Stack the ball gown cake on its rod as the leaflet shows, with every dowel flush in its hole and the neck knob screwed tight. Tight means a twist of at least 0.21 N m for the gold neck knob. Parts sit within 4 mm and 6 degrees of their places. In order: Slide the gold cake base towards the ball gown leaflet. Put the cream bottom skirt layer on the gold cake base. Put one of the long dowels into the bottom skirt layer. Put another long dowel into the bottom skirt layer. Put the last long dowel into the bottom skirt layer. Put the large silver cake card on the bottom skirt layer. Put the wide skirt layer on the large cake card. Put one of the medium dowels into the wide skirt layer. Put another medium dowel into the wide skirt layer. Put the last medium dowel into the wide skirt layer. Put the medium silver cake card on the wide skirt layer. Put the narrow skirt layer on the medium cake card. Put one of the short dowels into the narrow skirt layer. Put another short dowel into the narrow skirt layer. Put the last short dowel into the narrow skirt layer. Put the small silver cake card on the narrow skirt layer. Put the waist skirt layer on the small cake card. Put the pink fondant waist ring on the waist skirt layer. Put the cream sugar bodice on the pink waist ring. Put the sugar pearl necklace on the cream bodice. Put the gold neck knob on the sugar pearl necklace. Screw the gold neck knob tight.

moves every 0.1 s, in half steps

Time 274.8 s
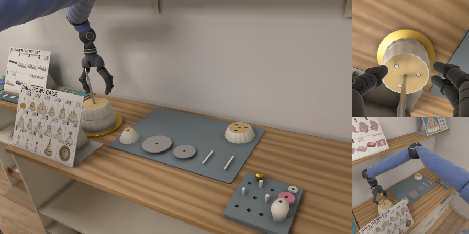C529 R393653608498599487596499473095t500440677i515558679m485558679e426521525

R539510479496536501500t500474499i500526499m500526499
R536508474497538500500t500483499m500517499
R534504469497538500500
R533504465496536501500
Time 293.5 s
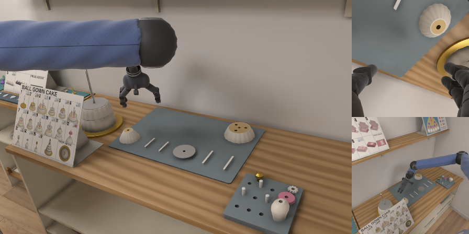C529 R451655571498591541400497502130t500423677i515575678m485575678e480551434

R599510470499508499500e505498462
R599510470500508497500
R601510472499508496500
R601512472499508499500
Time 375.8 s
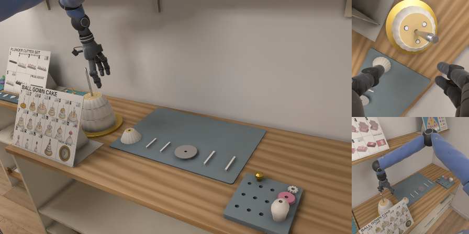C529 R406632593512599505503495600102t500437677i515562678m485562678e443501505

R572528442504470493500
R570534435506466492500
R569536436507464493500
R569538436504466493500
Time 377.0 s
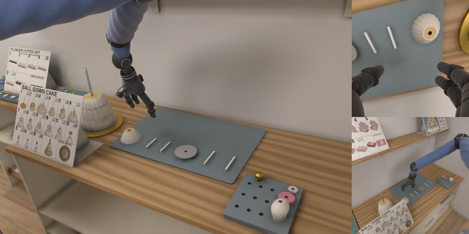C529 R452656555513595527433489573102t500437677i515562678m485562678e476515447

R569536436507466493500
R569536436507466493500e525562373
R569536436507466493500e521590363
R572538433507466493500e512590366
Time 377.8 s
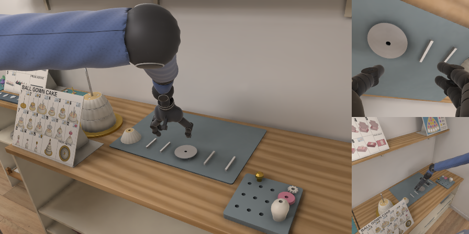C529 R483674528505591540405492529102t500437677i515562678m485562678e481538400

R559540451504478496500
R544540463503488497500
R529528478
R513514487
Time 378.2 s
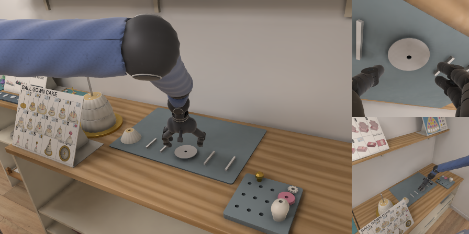C529 R494682519502590543402493519102t500437677i515562678m485562678e480541394

R501502496
hold
R497496500
hold
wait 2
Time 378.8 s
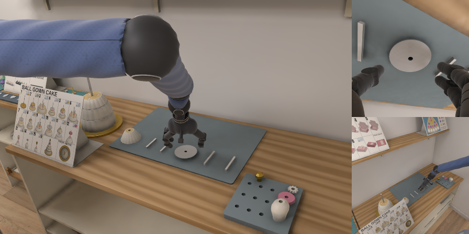C529 R494683519502590543402493519102t500437677i515562678m485562678e480542393

R499496501
hold
hold
hold
R494516500
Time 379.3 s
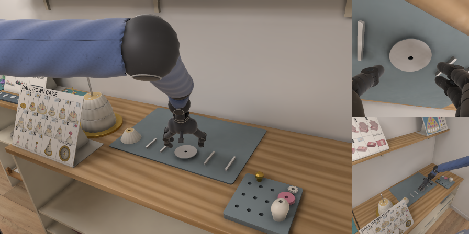C529 R494683520502590543402493519102t500437677i515562678m485562678e480542394

R493534498e502512523
R494536500
R496524501
R496512499
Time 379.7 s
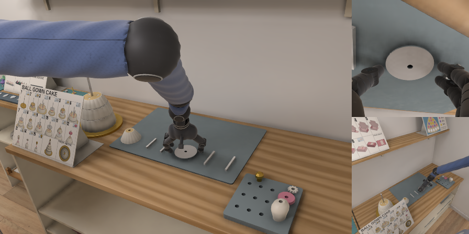C529 R494689520502590543402493519102t500437677i515562678m485562678e481544397

hold
hold
hold
hold
Rt500507500i500495500m500495500
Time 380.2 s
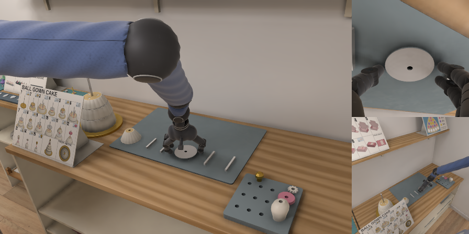C529 R494690520503590543402494519103t500437677i515562678m485562678e481544397

hold
Rt500506500i500495500m500495500
Ri500495500m500496500
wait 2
Rt500502500m500498500
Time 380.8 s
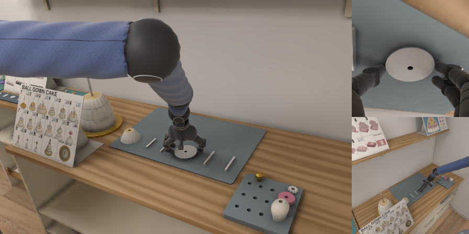C529 R494690520503590543402494519093t500440676i515556678m485555678e481544397

Rt500515500i500488500m500488500
R497496500t500527497i500479498m500479498
R497490500t500527497i500478498m500480498
R497478500t500521497m500488498
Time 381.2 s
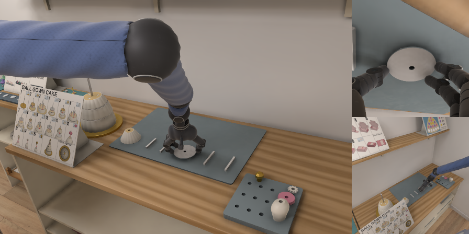C529 R494690520502590543402493519078t500447676i515556678m485540677e481544397

R497462500t500512499i500481499m500500501
R497454497t500499500i500491500m500509501
R497452500t500499501i500493501m500504502
R497462500t500499501i500496501m500502501
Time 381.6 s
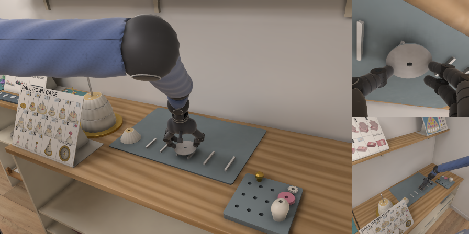C529 R494681519502590543402493519063t500456676i515543678m485539677e480541393

R497480500i500497500
Rt500494500i500507500m500509500
Rt500488500i500514500m500515500
hold
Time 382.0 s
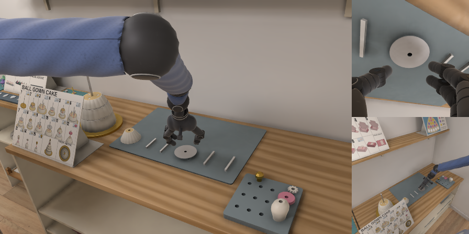C529 R494679519502590543402493519068t500453677i515544678m485543678e480540392

Rm500508500
R497496500t500498500i500502500m500503500
R497518500t500492500i500508500m500509500
R497544500e504516530
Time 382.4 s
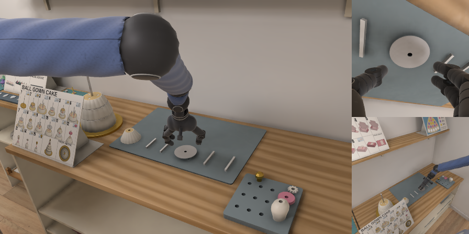C529 R494680520502590543402493519087t500444677i515554678m485554678e480541393

R496552499
R497542500
R496522499
hold
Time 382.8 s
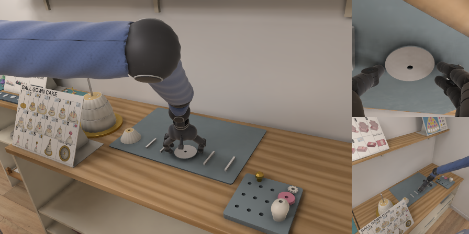C529 R494690520502590543402493519101t500437677i515561678m485561678e481544397

hold
hold
R499500496
R499502496
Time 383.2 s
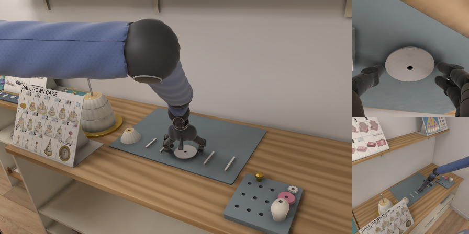C529 R494690519502590543402494519102t500437677i515561678m485561678e481544397

hold
Rt500499500
hold
Ri500501500
Rt500505500i500496500m500496500
Rm500495500
Rm500495500
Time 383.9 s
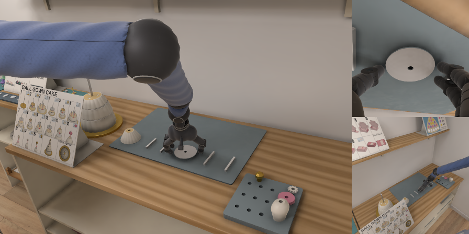C529 R494690519503590543402494519100t500438676i515561678m485559678e481544397

Rt500505500i500495500m500495500
hold
Ri500495500
Rt500500501i500495500
Ri500495500
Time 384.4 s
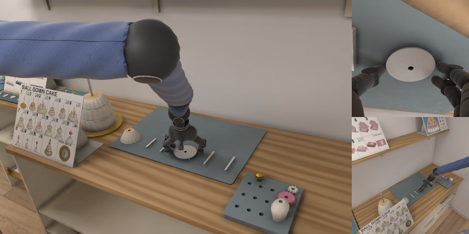C529 R494690519503590543402494519096t500439676i515559678m485554678e481544397

Ri500494500
Rt500509500i500494500m500494500
R497500497t500523499i500485500m500484499
R496498499t500536495i500475498m500475497
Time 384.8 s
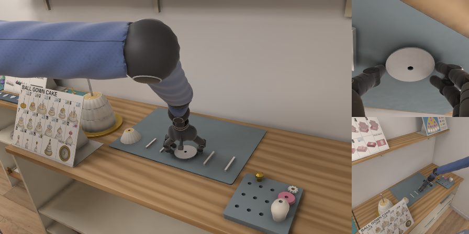C529 R494690519503590543402494519085t500444677i515555678m485548678e481544397

Ri500476498m500480497
R494498500t500525496i500476498
Rt500518498i500481499m500490499
Rt500511499i500486499m500494499
Rt500504500i500491500m500499500
Rt500500501i500495500m500504500
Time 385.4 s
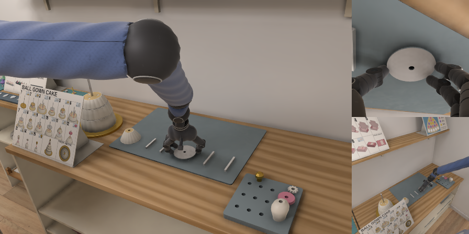C529 R494690519502590543402493519081t500446676i515556678m485543678e481544396

Rt500501500
hold
R499496499t500502500m500501500
R499490499
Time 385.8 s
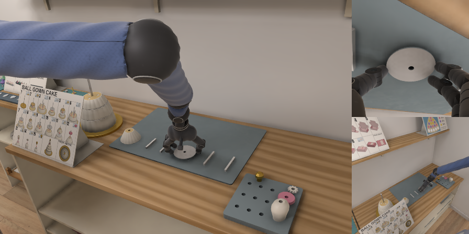C529 R493690519502590543402493519084t500445677i515556678m485547678e481544396

R497482500
R497472500
R497466500
R496464501
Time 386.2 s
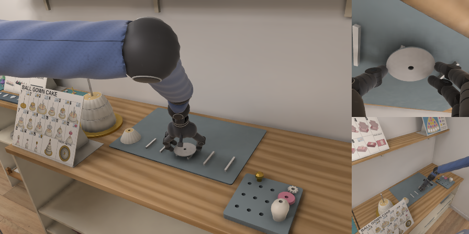C529 R494685519502590543402493519084t500444677i515556678m485547678e480543394

R497466500
R499478499
hold
hold
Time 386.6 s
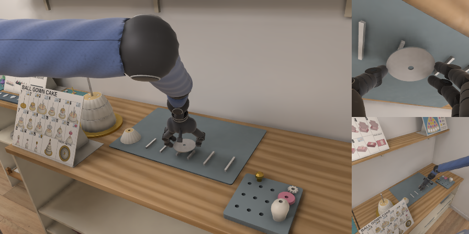C529 R494681519502590543402493519084t500444677i515556678m485547678e480541392

R490464507e501486504
R480430514500498500500
R460412528500494500500
R443414539499492499500
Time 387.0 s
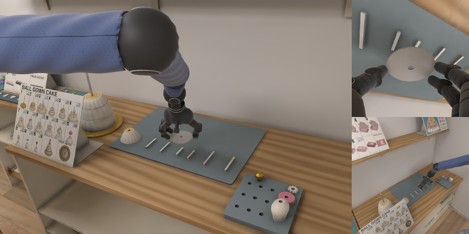C529 R490670522501590543402493517084t500444677i515555678m485547678e480537391

R434418550499490499500
R430424554499490501500
R427428557499490501500
R423432558500490500500e505468551
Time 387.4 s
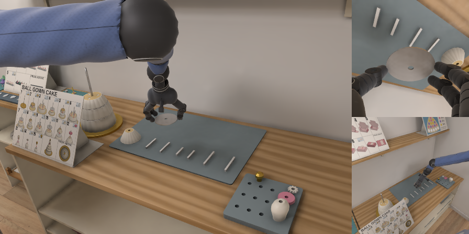C529 R475654533499590543401494510084t500444677i515555678m485547678e481533396

R421434560500490500500e505468557
R420434558500492500500e503472558
R420438558500492500500e502470562
R418440560500490500500
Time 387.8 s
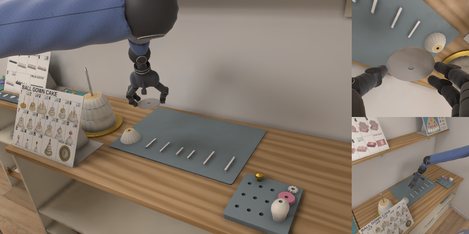C529 R461642544497590543400494505084t500444677i515555678m485547678e481525409

R418442560499490501500
R417442561499492501500
R418444560500492500500e495472569
R418444560500490500500e492470572
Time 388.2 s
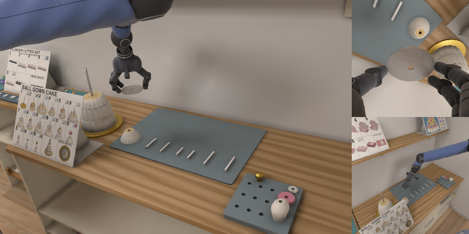C529 R442629559494590542400494498084t500444677i515555678m485547678e481519425

R417442561501490501500e488466573
R417444561500490500500
R416446559500490500500
R417448561500492500500
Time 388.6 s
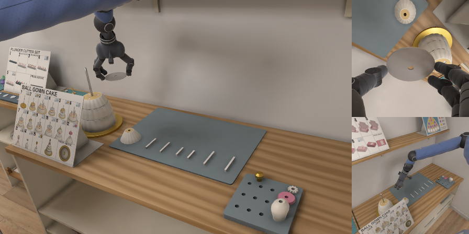C529 R426619570491590542401494491084t500444677i515555678m485547678e477511442

R416452562500492500500e475472583
R413456565500490500500e472470583
R410466565501490501500e468476584
R410478565501490501500
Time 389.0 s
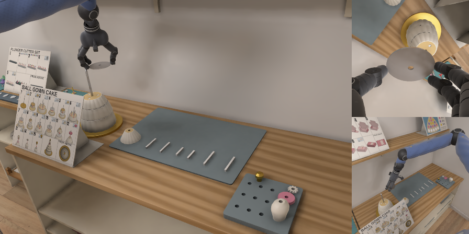C529 R406609586488590541401494484084t500444677i515555678m485547678e470505461

R411492564
R418506560500496500500
R437514544e469508566
R459512526
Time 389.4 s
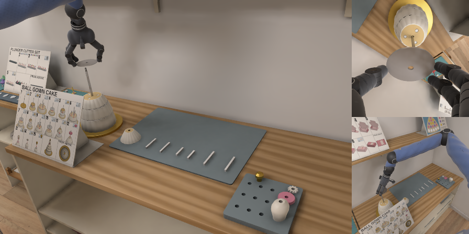C529 R391609597486591540402493481084t500444677i515555678m485547678e462505479

R480504511
R493498501
hold
hold
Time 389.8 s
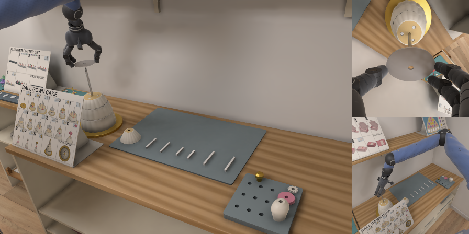C529 R387611600486590541402493480084t500444677i515555678m485547678e461505481

R496512501
R491524503
R493522501
R496510499501500499500
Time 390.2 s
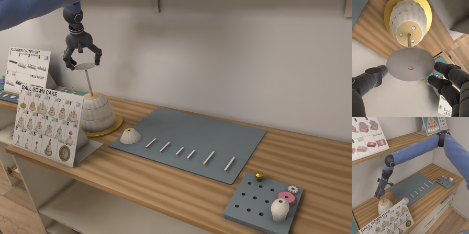C529 R387614600486590540402493480084t500444677i515555678m485547678e461507482

R497504497
R496504499
R496506499
R497506500
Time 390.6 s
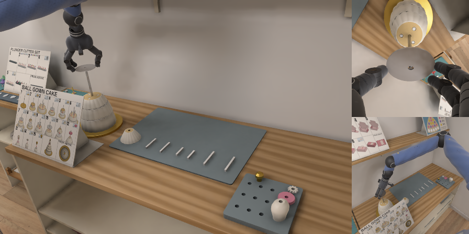C529 R387616600486590541402494480084t500444677i515555678m485547678e461509482

hold
hold
R496498499
hold
hold
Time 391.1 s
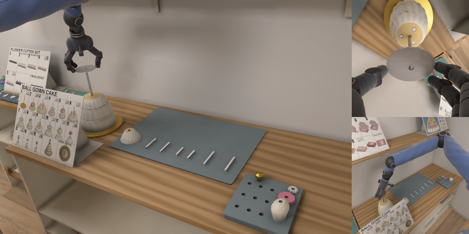C529 R387617600486590541402494480084t500444677i515555678m485547678e461509482

hold
hold
R496498499
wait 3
R496506499
R496516499
R496522499
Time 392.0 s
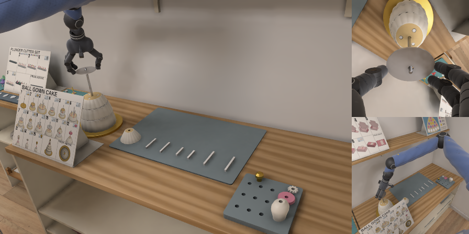C529 R387619600486590541402494480084t500444677i515555678m485547678e461510483

R497520500
R497510500
hold
R496496499
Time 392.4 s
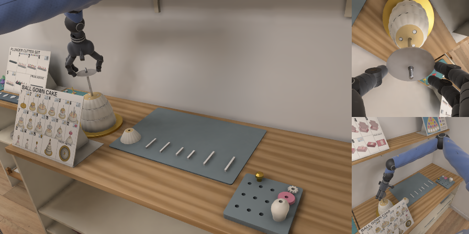C529 R387622600486590541402494480084t500444677i515555678m485547678e461512483

hold
R496500499
R497516500e500508503
R497536500
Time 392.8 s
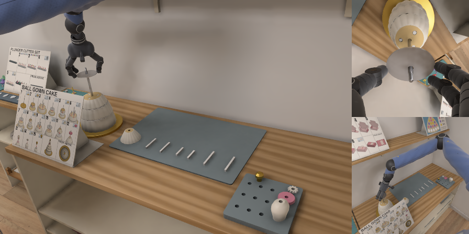C529 R387625600486590541402494480084t500444677i515555678m485547678e461513483

R497554500
R496568499
R496574499e500548511
R496570499
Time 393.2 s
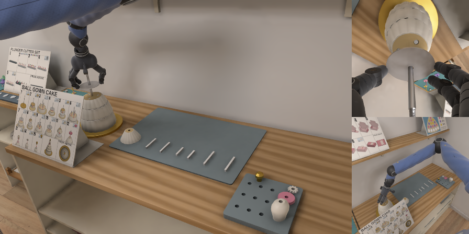C529 R387638600486590541402494480084t500444677i515555678m485547678e461521486

R496558499
R496546499
R496532499
R496522499
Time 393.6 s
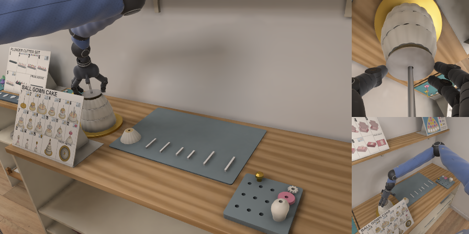C529 R387649600486590541402494480084t500444677i515555678m485547678e461528487

R497510500
hold
hold
hold
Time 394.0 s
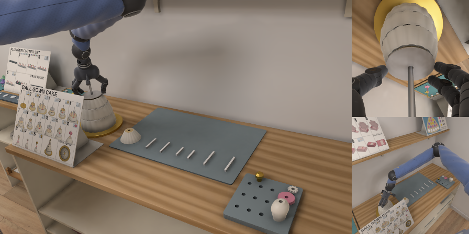C529 R387651600486590541402494480084t500444677i515555678m485547678e461530487

Rt500501500i500498500
Rt500501500i500500501
Rt500498500i500502500m500502500
Rt500497500i500503500m500503500
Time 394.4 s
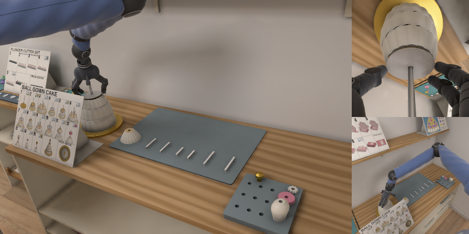C529 R387651600486590541402494480087t500443677i515556678m485547678e461530487

Rt500496500i500504500m500505500
Rt500492500i500508500m500514500
Rt500493500m500515500
hold
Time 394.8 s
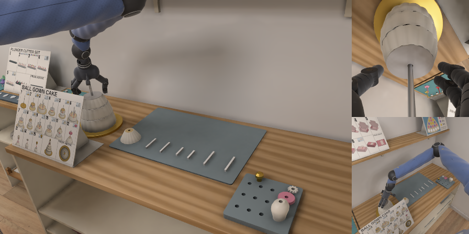C529 R387651600486590541402494480105t500435677i515564678m485561678e461530487

hold
Rm500502500
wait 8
R497492500
R497484500
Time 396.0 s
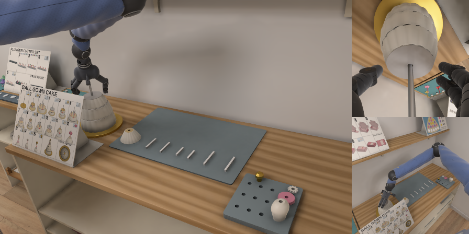C529 R387650600486590541402494480108t500434677i515564678m485564678e461530487

R496476499e501484496
R496470499
R497474500
hold
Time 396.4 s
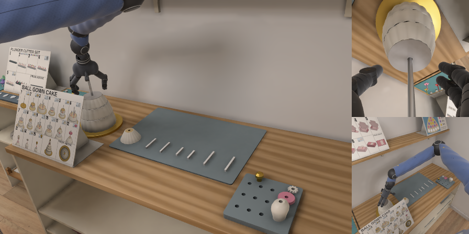C529 R387645600486590541402494480108t500434677i515565678m485564678e461526487

R497496500
hold
hold
R502484473t500503500i500498500m500498500
